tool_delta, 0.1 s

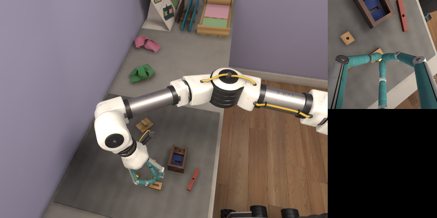R -54 759 269, 33 94 -8, 25 -17 -95, 2, tips 0 -8 199, 4 3 198, -8 5 199. Camera 846, -3 80 60, 100 3 0

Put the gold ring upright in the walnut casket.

R518494492500500500498t500506498i497498499m506493497
